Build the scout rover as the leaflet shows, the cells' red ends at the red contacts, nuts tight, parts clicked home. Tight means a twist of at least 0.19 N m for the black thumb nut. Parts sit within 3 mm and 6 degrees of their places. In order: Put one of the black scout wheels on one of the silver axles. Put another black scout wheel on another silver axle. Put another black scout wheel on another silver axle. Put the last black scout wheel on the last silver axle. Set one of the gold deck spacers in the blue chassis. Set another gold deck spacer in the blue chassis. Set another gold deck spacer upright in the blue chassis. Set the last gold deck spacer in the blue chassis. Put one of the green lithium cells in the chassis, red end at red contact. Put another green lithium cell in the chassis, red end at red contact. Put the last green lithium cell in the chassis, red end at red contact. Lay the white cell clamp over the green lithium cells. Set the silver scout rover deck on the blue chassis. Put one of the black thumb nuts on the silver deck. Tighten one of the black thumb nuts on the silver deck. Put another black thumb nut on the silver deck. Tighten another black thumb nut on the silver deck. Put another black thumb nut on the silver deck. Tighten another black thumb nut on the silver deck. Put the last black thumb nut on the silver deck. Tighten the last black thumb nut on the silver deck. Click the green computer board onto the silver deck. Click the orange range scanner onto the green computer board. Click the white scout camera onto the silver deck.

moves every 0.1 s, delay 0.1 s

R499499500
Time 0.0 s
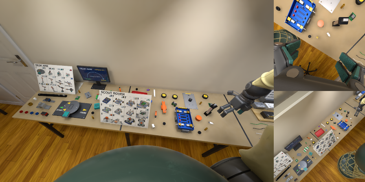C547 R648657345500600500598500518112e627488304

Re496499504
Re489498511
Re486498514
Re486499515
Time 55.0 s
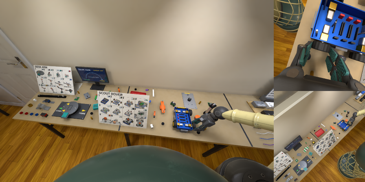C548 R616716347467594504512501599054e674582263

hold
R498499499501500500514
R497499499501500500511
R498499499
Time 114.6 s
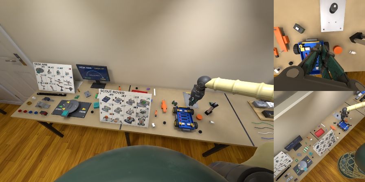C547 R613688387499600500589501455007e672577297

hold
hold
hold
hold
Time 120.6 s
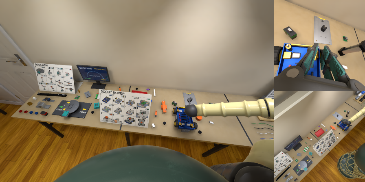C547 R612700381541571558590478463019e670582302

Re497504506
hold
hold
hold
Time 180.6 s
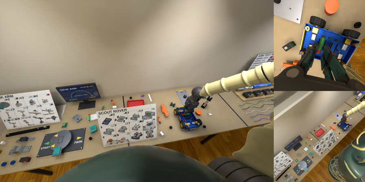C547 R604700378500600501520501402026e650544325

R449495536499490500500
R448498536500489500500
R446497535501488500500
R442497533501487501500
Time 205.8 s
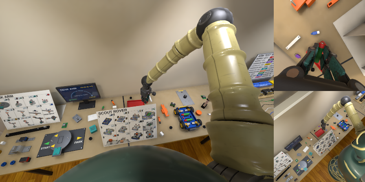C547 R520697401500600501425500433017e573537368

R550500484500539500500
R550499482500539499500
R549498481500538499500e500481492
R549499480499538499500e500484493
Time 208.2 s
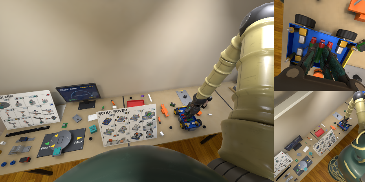C547 R608709370500600500483500599017e605532356

hold
R500500500500500501500
R500500500499500504500
R500499500499500506500
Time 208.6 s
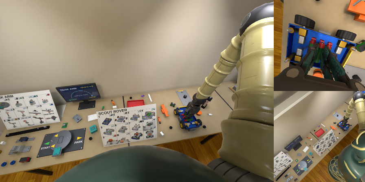C547 R608709370500600500483500599017e606532355

R501501499499500507500
R500504499499500507500
R500504500500500505500
R502502501
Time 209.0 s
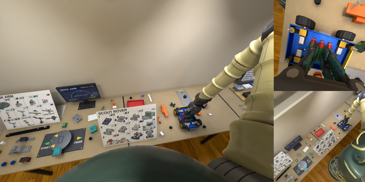C547 R608710370490599498483500599017e624535346

R502501500500500499500
R500501500501500494500
R498503500502500492500
R497504499501500492500
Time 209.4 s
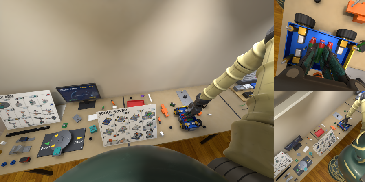C547 R609711370492600499483499599017e621536348

R498504499500500495500
R499505499
R500504499
R500503499500500500500
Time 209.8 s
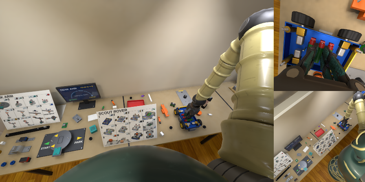C547 R609713370499600500483500599017e608536357

hold
hold
R499500500
hold
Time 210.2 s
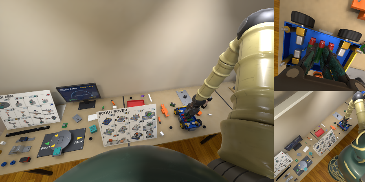C547 R609713370500600500483500599017e607536357

hold
hold
R499499500500500500500
hold
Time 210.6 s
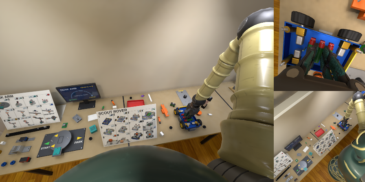C547 R608713370500600500483500599017e606536357

hold
hold
R499500500500500500515
R499500500500500500504
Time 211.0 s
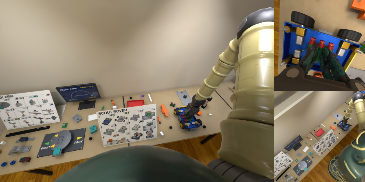C547 R608713370500600500483500599017e606536357

hold
hold
hold
hold
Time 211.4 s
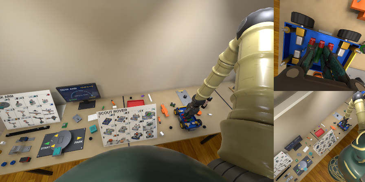C547 R608713370500600500483500599020e606536357

hold
hold
R499490500
R496479503500498501500
R482468513500491501500
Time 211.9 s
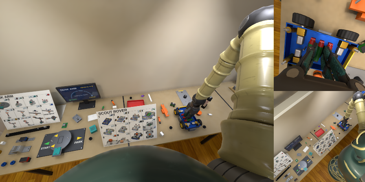C547 R608710370500600500483500598021e606534356

R467464523500484500523
R456473534500477499500
R451487539500472499500
R450496543500469500500
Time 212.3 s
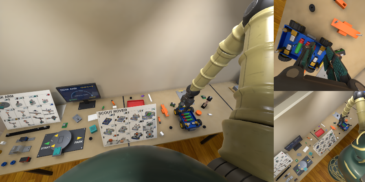C547 R593698382500600500456500590045e602523354

R451498544500467500500
R451499544500466500500e492517511
R449499543500465501500e493520511
R447501541501465501500e493524512
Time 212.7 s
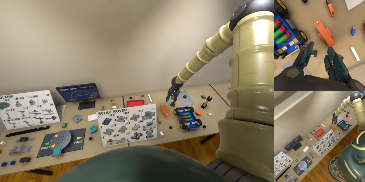C547 R571697401500600499418501557044e595528359

R448505540501466501500e491528514
R450510540501467500500
R452517540501469500500
R455525537501473501500
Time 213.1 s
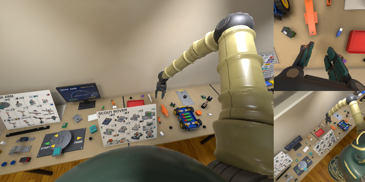C547 R549700419501600499400501509044e590541365

R461530533501477501500
R473529523501485501500
R485523513501492501500
R493512505
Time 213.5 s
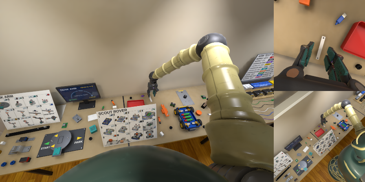C547 R534712431500600499402500480044e582560371

R498503501
hold
hold
hold
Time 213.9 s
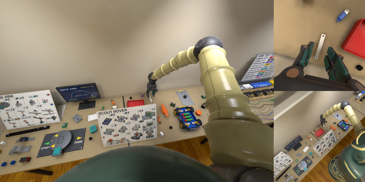C547 R533714432500600500402500478044e581564372

hold
R500500499
R500500499
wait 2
R500507499500500500484
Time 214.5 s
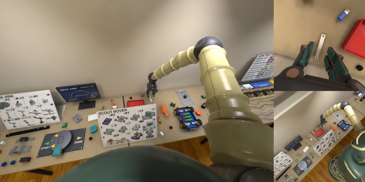C547 R533714432500600500402500478044e581563372

R500514498
R499518499
R499516500
R499513499
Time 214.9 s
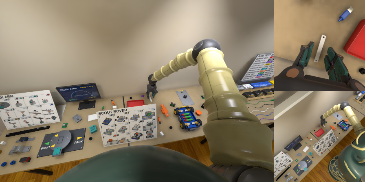C547 R533719432500600500402500478044e580568373

R500507500e493504502
R500503499e494499501
Re498501501
R499500500
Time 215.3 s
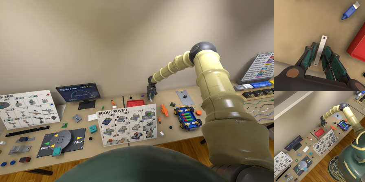C547 R533723432500600500402500478028e578570374

hold
R499500500501500499472
R499500499
R499500499500499500500
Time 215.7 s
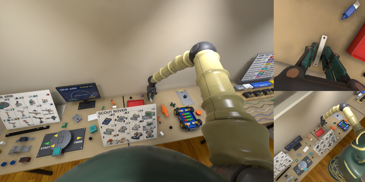C547 R533723432500600500402500478028e577569374

hold
hold
hold
R499499500
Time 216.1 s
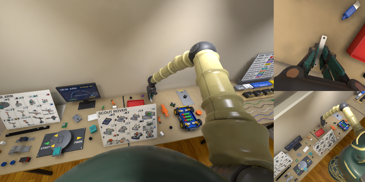C547 R533723432500600500403500478013e577570374

R499495499
R500490499
R500483500
R500479501
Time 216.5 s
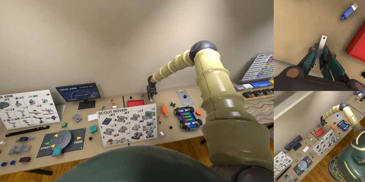C547 R533721432500600500403500478013e578568373

R500486500
hold
R500500500
hold
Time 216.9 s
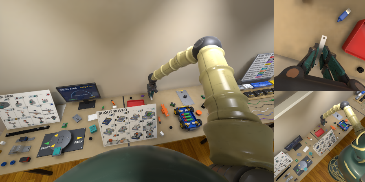C547 R533715432500600500403500478013e579564373

R501498499
R506491494
R514483489500501500500
R524474480
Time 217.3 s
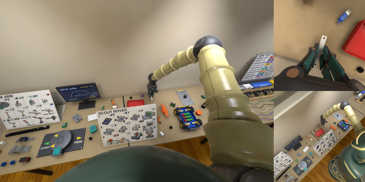C547 R534714431500600501403500478013e581562372

R533468471
R540469465499501500500
R544473462e536463478
R545479461499501500500
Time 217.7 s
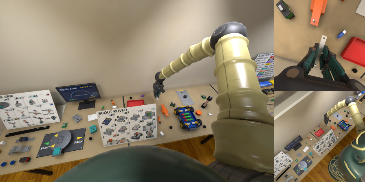C547 R548702420500600501402500479013e593546366

R546484460
R549491459499501500500
R553496458
R553499458499501499500e531485476
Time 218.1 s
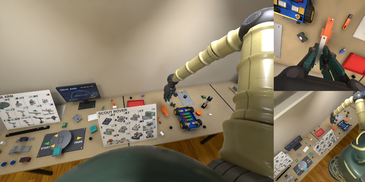C547 R569695402499600501402499480013e610534355

R552500458499502499500e527485476
R550502458
R549506458
R546514461
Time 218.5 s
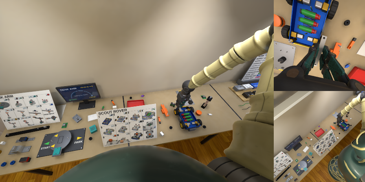C547 R592695384499600500402499482013e624529343

R541522467500501500500
R526524479
R511521490
R502511497
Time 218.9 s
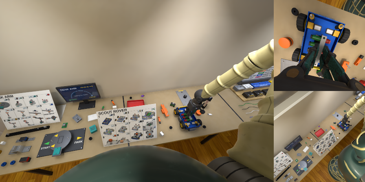C547 R608704370499600500401499483013e632532338

R499503499500500499500
hold
R500499499
hold
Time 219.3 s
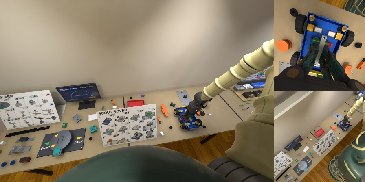C547 R609707369500600500401500483013e630534341

R499500500e496499503
R498501500
hold
R499500499501500500500
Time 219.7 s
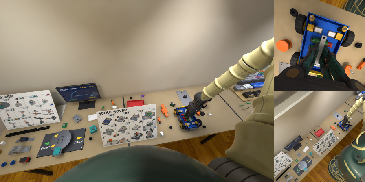C547 R609707369500600500401500483013e629534342

hold
hold
R499499500
R499500501
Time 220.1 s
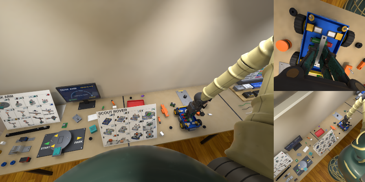C547 R609707369500600501401500483013e628534343

hold
R500501501
R500501501
R499503500
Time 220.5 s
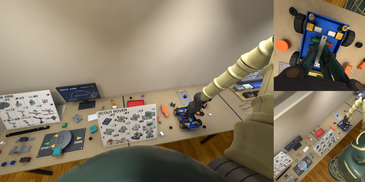C547 R609708370500600501401500483013e628534343

R499504500
R499505500
R499506500
R499505500
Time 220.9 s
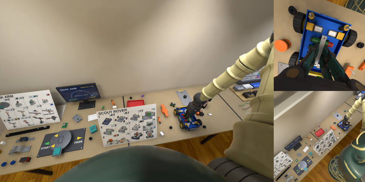C547 R609709370500600501401500483013e627536344

R499503500
R499499500
hold
hold
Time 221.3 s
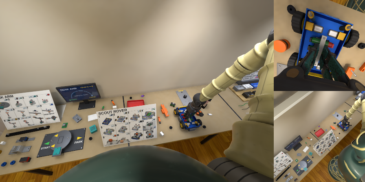C547 R609710370500600501401500483013e627536345

hold
hold
hold
R499499499500500500515
R499498499500500500506
